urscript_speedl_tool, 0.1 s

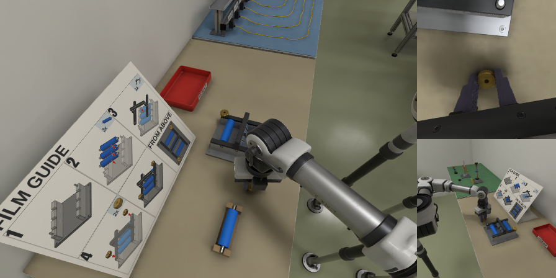R 100 556 222, 0 100 0, 100 0 -3, 26. Base. Camera 576, -3 82 56, 100 4 0

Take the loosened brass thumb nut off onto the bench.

speedl(in_tool([0.000, 0.000, 0.029, 0.00, 0.00, 0.00]), a=5)
rq_move(254)
set_base([0.000, 0.000, 0.00])
